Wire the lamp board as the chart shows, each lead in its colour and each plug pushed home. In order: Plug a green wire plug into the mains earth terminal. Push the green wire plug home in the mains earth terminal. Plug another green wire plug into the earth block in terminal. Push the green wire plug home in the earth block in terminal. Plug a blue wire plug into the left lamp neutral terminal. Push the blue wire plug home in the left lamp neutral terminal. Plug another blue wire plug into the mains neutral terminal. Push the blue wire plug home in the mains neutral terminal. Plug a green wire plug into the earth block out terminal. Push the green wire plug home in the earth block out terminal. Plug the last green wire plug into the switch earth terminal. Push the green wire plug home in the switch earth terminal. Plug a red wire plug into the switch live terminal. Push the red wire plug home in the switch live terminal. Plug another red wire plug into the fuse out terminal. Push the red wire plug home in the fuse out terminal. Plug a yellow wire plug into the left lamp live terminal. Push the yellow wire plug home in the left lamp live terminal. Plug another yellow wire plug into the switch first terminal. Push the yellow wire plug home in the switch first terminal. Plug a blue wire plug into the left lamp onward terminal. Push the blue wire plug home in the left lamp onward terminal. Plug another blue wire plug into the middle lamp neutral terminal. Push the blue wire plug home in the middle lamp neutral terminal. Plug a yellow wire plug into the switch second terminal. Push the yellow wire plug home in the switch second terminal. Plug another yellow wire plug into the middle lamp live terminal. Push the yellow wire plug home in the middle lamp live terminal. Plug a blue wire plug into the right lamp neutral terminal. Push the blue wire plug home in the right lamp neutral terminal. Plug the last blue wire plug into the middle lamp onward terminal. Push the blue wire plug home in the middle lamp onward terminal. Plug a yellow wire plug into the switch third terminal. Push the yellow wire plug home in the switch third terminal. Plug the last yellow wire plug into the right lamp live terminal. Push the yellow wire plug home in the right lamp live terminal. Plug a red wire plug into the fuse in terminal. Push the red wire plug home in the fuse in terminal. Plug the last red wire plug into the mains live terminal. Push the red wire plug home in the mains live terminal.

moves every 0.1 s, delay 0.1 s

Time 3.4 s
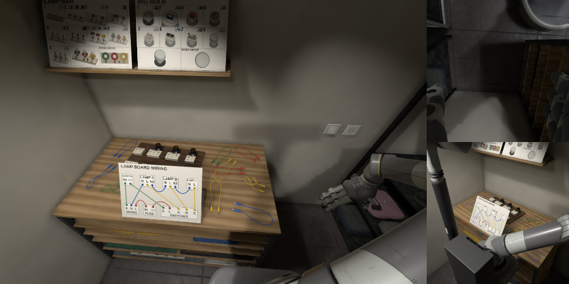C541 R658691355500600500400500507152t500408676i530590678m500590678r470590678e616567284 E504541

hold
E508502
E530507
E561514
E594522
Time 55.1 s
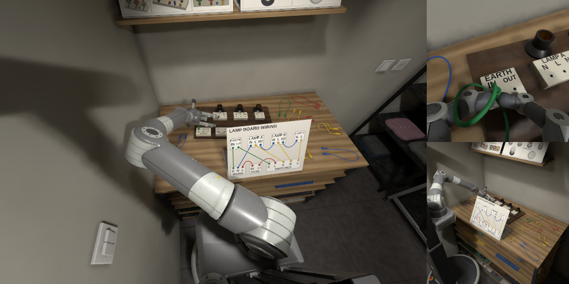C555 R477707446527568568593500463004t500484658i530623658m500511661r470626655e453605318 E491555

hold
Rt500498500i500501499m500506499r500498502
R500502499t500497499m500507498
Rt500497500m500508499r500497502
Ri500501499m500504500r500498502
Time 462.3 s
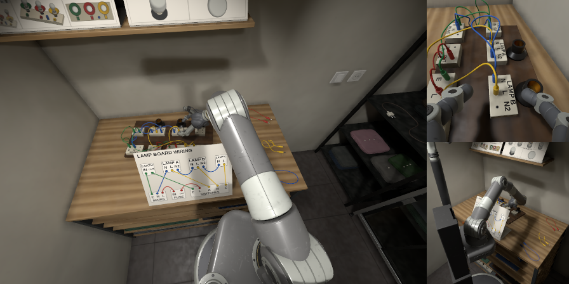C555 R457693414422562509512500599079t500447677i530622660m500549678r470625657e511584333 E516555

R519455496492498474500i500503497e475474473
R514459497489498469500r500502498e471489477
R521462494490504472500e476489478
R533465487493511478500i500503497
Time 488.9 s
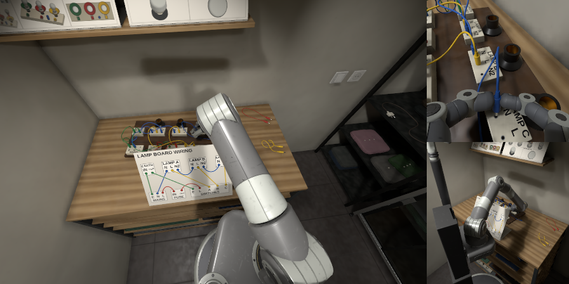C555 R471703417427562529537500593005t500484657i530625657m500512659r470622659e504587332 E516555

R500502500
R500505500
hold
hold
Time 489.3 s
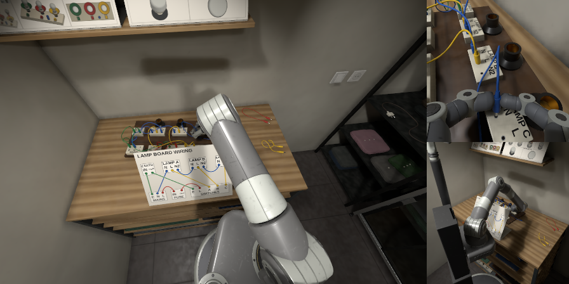C555 R471704417427562529537500593005t500484657i530625657m500512659r470622659e504588332 E516555

hold
hold
hold
R501501499
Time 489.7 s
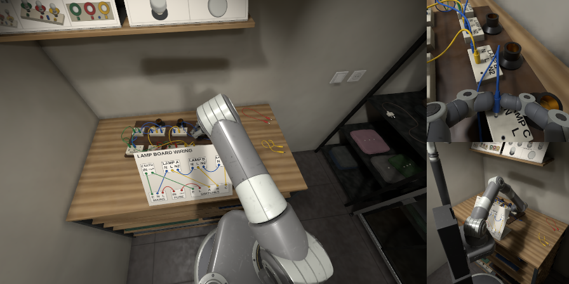C555 R471704417427562529537500593005t500484657i530625657m500512659r470622659e504588332 E516555

R503501499499500499500
R504500498
R504500498499500498500
R505501498499500497500
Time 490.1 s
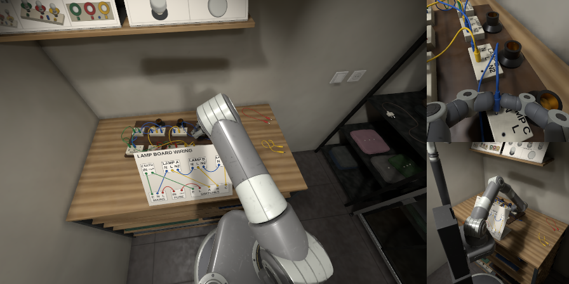C555 R472704416428563529537500593005t500484657i530625657m500512659r470622659e505588332 E516555

R505501498499500497500
R505501497499500498500
R504502497499500498500
R504502498499500497500
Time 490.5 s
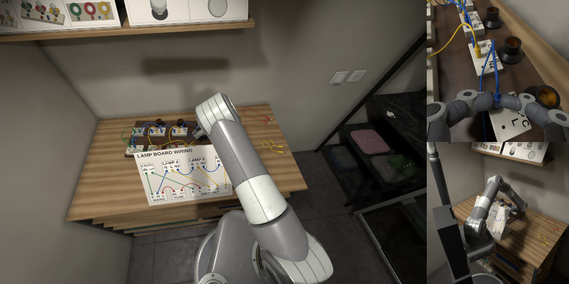C555 R474704415430566528537500593005t500484657i530625657m500512659r470622659e504586331 E516555

R503502498499500497500
R503502498
R503503498
R503504498
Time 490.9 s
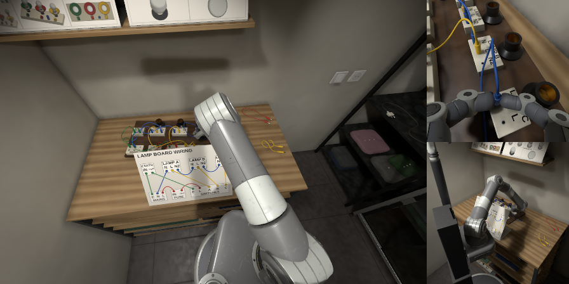C555 R476705415432568528537500593005t500484657i530625657m500513659r470622659e503586330 E516555

R502504499
hold
R501501499
hold
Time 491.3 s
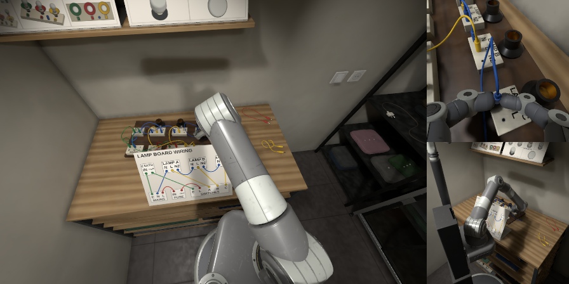C555 R476705415432568527537500593005t500484657i530625657m500513659r470622659e504586331 E516555

hold
Rt500506497m500490495
Rt500502499m500496498r500501499
Rt500499500m500501500r500501500
R501500500t500498500m500502500
R500500500
Rr500501499
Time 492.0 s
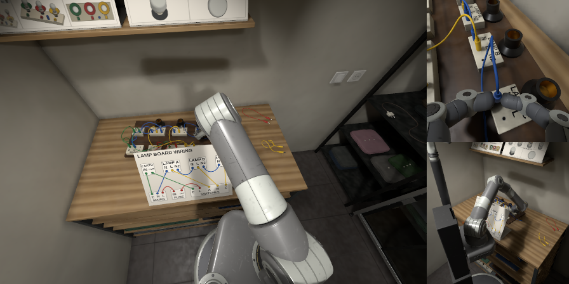C555 R476706414432568527537500593009t500483657i530625657m500514659r470622660e504586331 E516555

R500498500500500501500
R500493501501500504500
R499488501503500507500
R499487501504500509500
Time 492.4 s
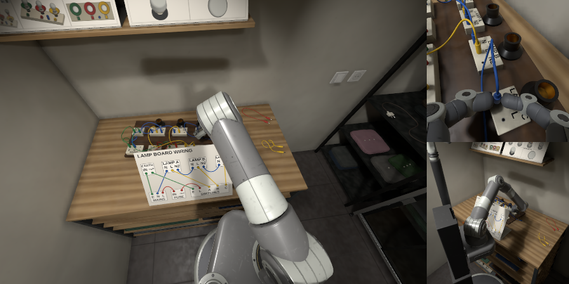C555 R476703415430565528537500593009t500482657i530625657m500515659r470620661e505586331 E516555

R499490501503500508500m500501500
R500495501t500500501r500503497
R500498500r500504496
Rt500499501m500501501
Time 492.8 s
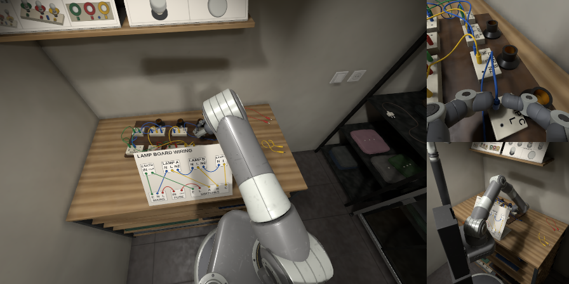C555 R476700415424558530537500593010t500482657i530625657m500515659r470620661e509584333 E516555

hold
R500500500t500504500m500497500
Rt500505500m500495500
Rm500495500
Rt500504500m500495500
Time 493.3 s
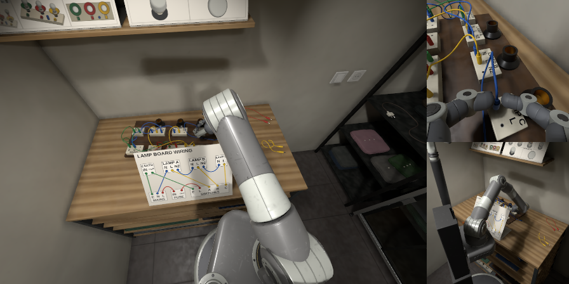C555 R476700415424558530537500593004t500485658i530625657m500513660r470620661e509584333 E516555

Rt500504500m500495500
Rm500495500
Rt500504500m500500499
R500503499t500503498i500498502m500494497r500503497
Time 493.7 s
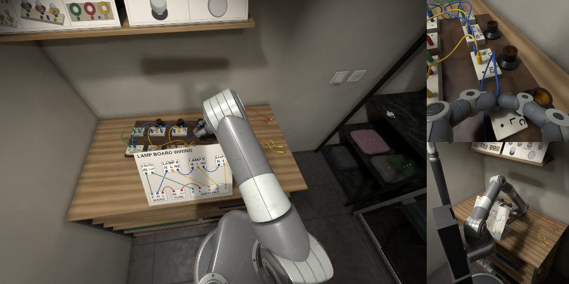C555 R476700415424558530537500593000t500487658i530625657m500510661r470620661e509584333 E516555

R500505499i500494505m500493496r500501499
R500506500t500503498i500493506r500499500
R500508500i500493505m500492496
R500509499500499500500t500504498i500493505m500492496r500500499
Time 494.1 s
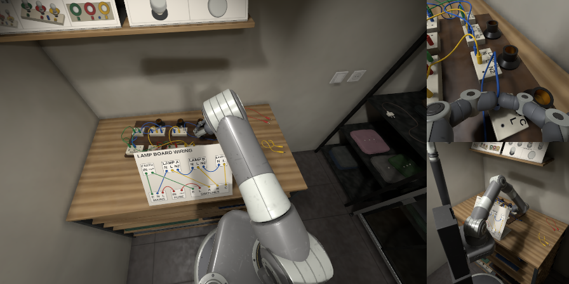C555 R475700415424558530537500593000t500488658i530620661m500510660r470617663e509585333 E516555

R500510499i500494505m500491496r500502498
R500510500500500500500t500505497i500495504m500490495
R500510500t500506497i500496503r500504497
R500511500i500499501m500489495r500504497
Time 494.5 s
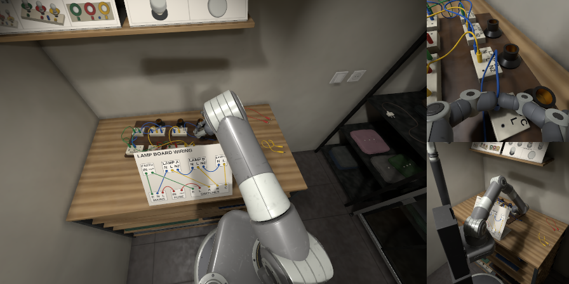C555 R475702416424557530537500593000t500487658i530613666m500509660r470612667e509587334 E516555

Rt500507497i500499501m500489495
R501511499m500488494r500502498
Rt500508496i500501499m500487494
hold
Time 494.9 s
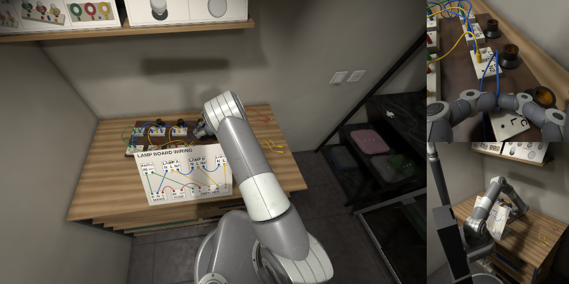C555 R475702416424557531537500593000t500487657i530611668m500509659r470613667e509587335 E516555

Rt500509496i500500499m500486493r500503498
Ri500497502m500485492
Rt500509495i500495503r500503498
R501510499i500494504
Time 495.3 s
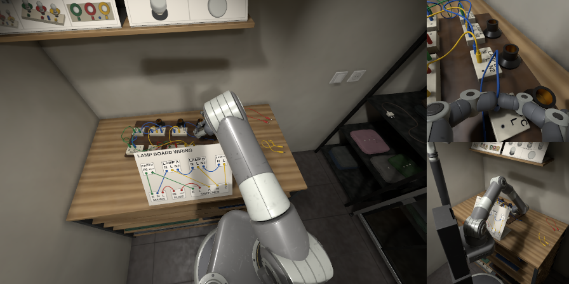C555 R475702416424557531537500593000t500487657i530611668m500509659r470611668e509587335 E516555

R501505499t500500504i500500499m500496502r500503498e496503499
R502500499t500479515i500511492m500517513r500505496
R507494496t500467518i500516489m500534516
R512489494t500459515i500515489m500543515r500505496
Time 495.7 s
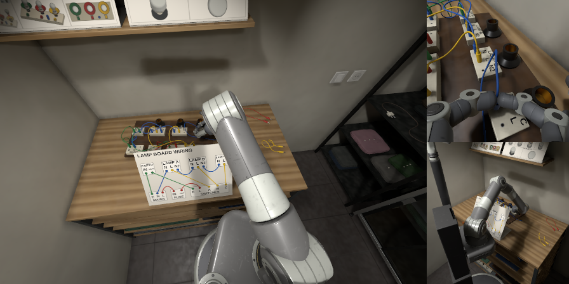C555 R476701415424558530537500593003t500485661i530610668m500511663r470614666e508586333 E516555

R519481493499500498500t500472506m500530507r500505496
R522474492498500495500t500485502m500514503r500505496
R523466491496499491500t500496499r500505496
R524460490493499488500r500505496e494464476
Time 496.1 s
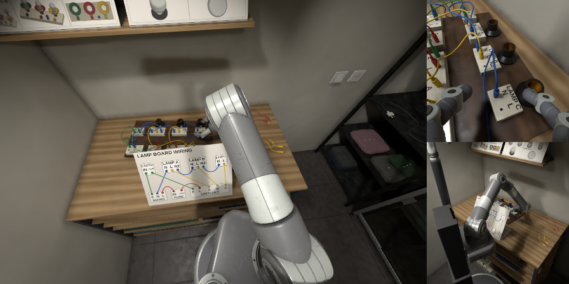C555 R483694412426561530538500593082t500446677i530625657m500551678r470618663e510577330 E516555

R519460492488499482500r500505495e484470472
R513464495484498476500r500504496e477482474
R517469497483497473500r500504496e478494482
R526475496484496473500r500503497e482504492
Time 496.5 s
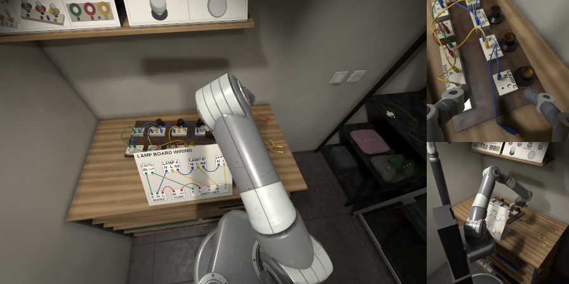C555 R493676408448584515537506593081t500447676i530625657m500552678r470620661e503565318 E516555

R537494495490494475500
R544515495496490478500
R543527495499488481500r500503497
R539529496500488482500r500503497
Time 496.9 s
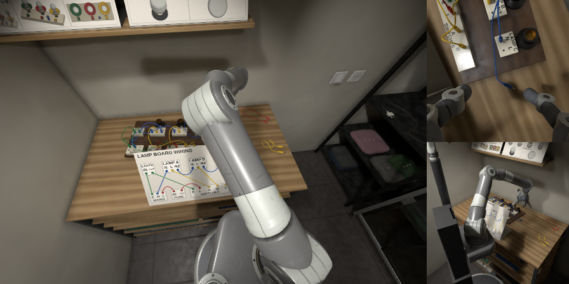C555 R508675406477597501531507595081t500447676i530625657m500552678r470619662e500568318 E516555

R533526497500491484500r500506495e487519503
R527520498501494489500r500507494e490515502
R517512499501497494500
hold
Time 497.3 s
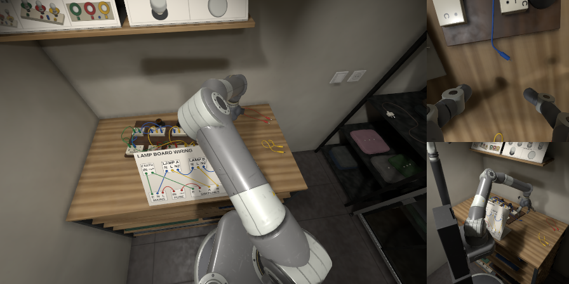C555 R524687404499600500518501598081t500447676i530625657m500552678r470623659e496575320 E516555

hold
hold
hold
hold
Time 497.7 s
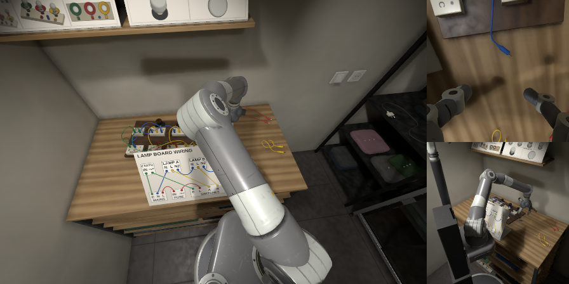C555 R525687404500600500518500598081t500447676i530625657m500552678r470625657e496575320 E516555

R495507501501494502500t500508495m500493496
R489514502501488505500t500512489m500488490
R486520504501483508500t500512487m500488487
R484522506501478511500t500513486m500488486
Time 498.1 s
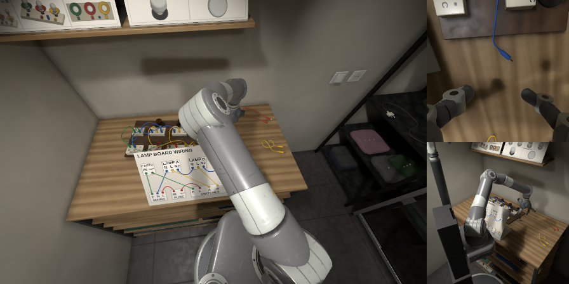C555 R522691405495600500505500600063t500456670i530625657m500542672r470625657e499576323 E516555

R483523506501475512500t500510490m500489490
R483522505500476512500t500507494m500490495
R484521504499480510500m500491498e519517518
R486519503499484508500t500502500m500493500e512519515
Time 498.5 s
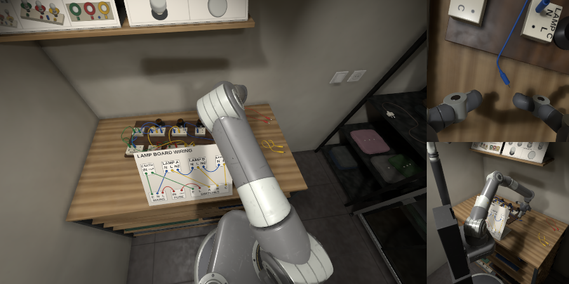C555 R513701407479598495470498595038t500468657i530625657m500529660r470625657e509581331 E516555

R491512502500491505500t500503501m500495500e508511509
Rt500505502m500495500
R500499500500500501500t500506501m500496500
hold
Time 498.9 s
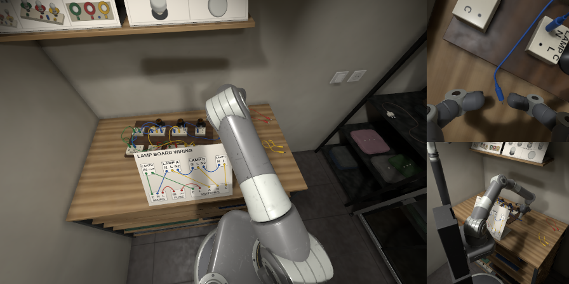C555 R510706408474596492459497591029t500470657i530625657m500523660r470625657e511584333 E516555

Rt500504500
Rt500504500
hold
R500505500t500501500m500502500
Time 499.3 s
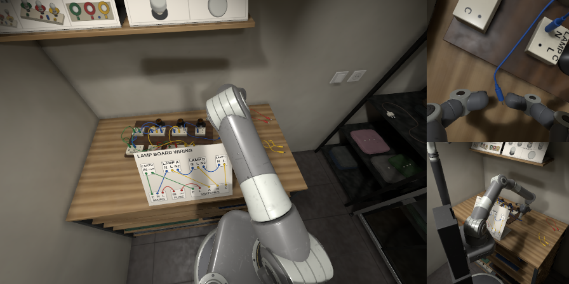C555 R510705408474596492459497591021t500476658i530625657m500520660r470625657e511584333 E516555

R499514501
R499520501500500501500t500499500
R500521501
R501519501
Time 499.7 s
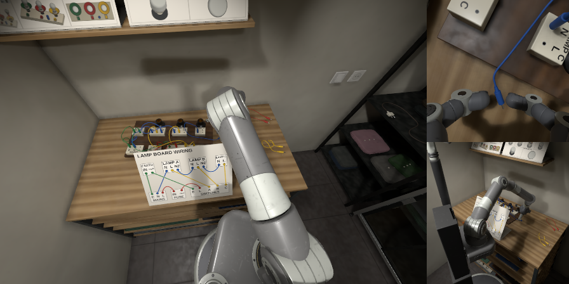C555 R510712408473596491459497591022t500476658i530625657m500522660r470625657e512589336 E516555

R499516501
R499510500
R501505499500500500500
R501500500
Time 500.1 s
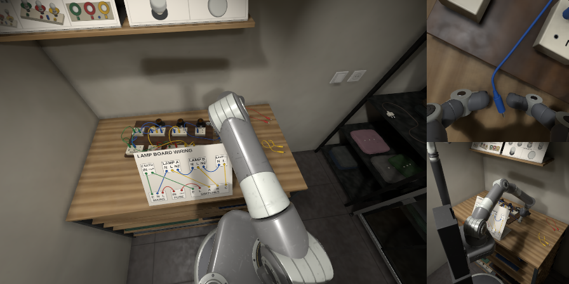C555 R509718408473596491459497591023t500476658i530625657m500522660r470625657e512592337 E516555

hold
hold
Rt500506500m500495500
hold
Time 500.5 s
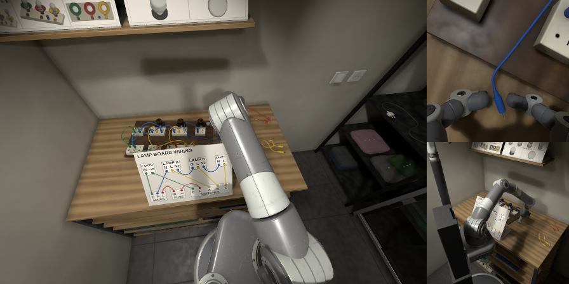C555 R510718408473596491459497591023t500476658i530625657m500522660r470625657e512592337 E516555

Rm500495500
Rt500504500m500495500
Rt500503500m500495500
Rt500503500m500495500
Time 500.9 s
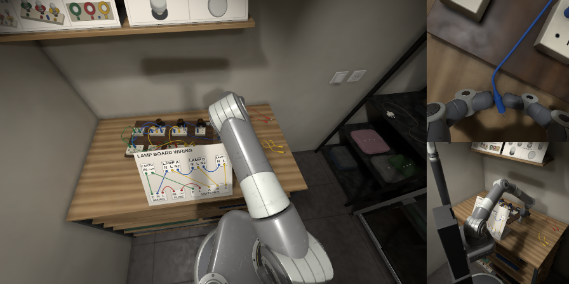C555 R510718409473596491459497591011t500482658i530625657m500516660r470625657e512592337 E516555

Rt500504500m500499500
Rt500502498i500499501m500494497r500499501
Rt500505495i500495504m500489493r500495504
Rt500507494i500491508m500484490r500491508
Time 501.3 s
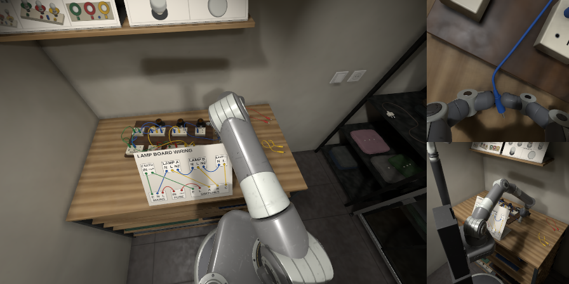C555 R510718409473596491459497591006t500484658i530624657m500513660r470624657e512592337 E516555

Rt500507495m500487492
Rt500507497i500492506m500488494r500492506
Rt500506498i500492506m500491496r500492506
Rt500507497i500492506m500489494r500492506
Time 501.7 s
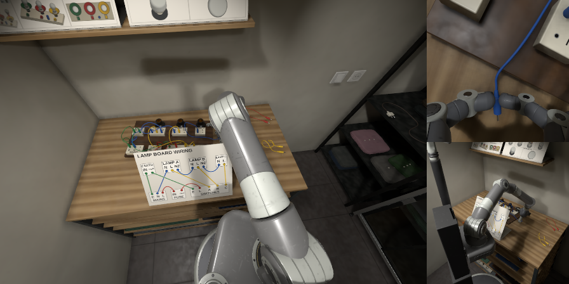C555 R509718409473596492459496591004t500484657i530616664m500511659r470615665e512592337 E516555

Rt500508496i500492505m500487493r500492505
Rt500509495i500492505m500485491
Rt500510494m500483489r500495503
Rt500512493i500492505m500481488r500492505
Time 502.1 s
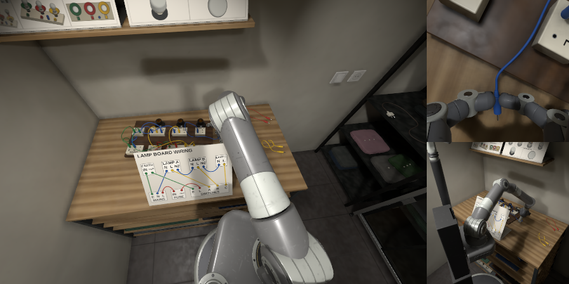C555 R509717409472596493459495591004t500484657i530611668m500511660r470610668e513591337 E516555

Ri500510492r500511492
Ri500511491
Rt500511493i500511491r500511491
R500501500i500509493r500509492
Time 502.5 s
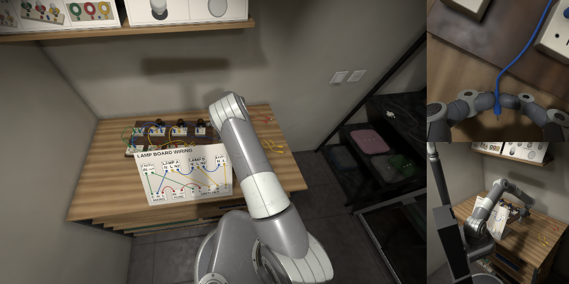C555 R510718408473596492459496591004t500485658i530620660m500511660r470620661e512592337 E516555

Ri500503498r500505495
Ri500501499r500504496
Ri500501500r500504496
hold
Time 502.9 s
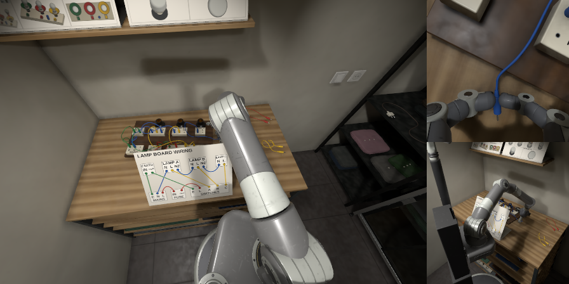C555 R510718408473596491459496591004t500485658i530624658m500511660r470620661e512592337 E516555

hold
hold
Rt500506496i500501499m500489494r500502498
Rt500501500m500499500r500500501
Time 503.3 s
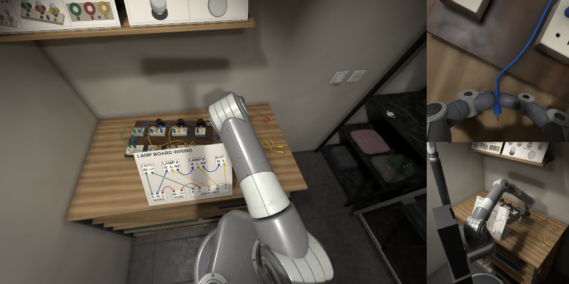C555 R510718408473596491459497591004t500485658i530624658m500511660r470621660e512592337 E516555

Rt500499500m500501500
Rt500497500m500503500r500501499
Rt500496500m500504500r500499501
Rt500492501m500509500r500499501
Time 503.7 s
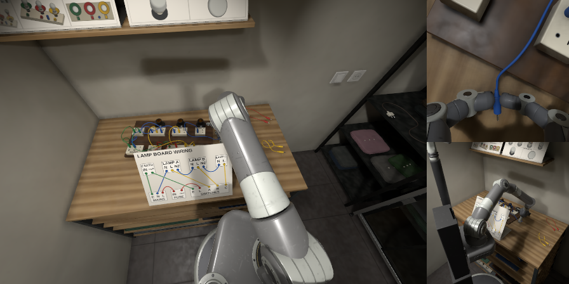C555 R510718408473596491459497591007t500483658i530624658m500513660r470621660e512592337 E516555

Rt500493500m500507500r500502498
Rt500496500r500504497
Ri500501499
Rr500503498
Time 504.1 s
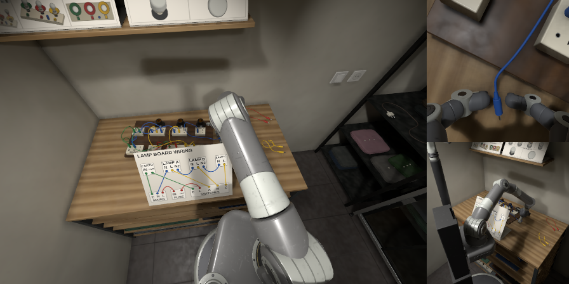C555 R510718408473596491459497591021t500477658i530623658m500521660r470623658e512592337 E516555

Ri500502498
hold
R500500500r500501499
R500502500
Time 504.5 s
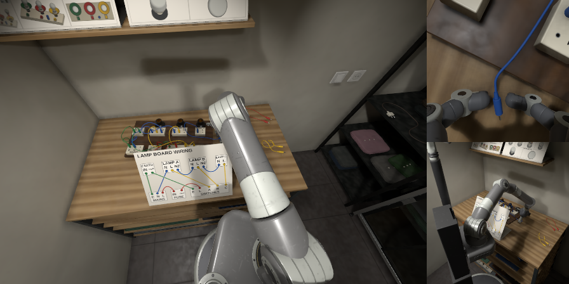C555 R510718408473596491459497591021t500476658i530623659m500521660r470623659e512592337 E516555

R501503500
R501503500
R500502500i500502498
hold
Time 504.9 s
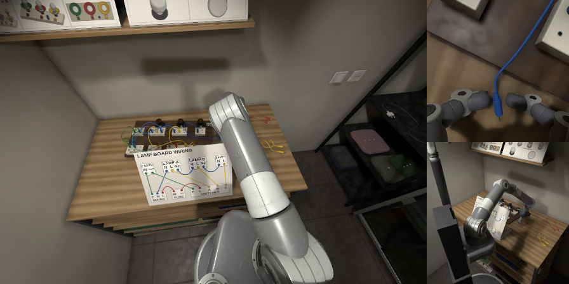C555 R510719409473596492459496591021t500476658i530623658m500521660r470623658e513593337 E516555

Ri500503498
Rt500501500
Ri500503497
R500501500t500505500i500501499m500495500
R501501501
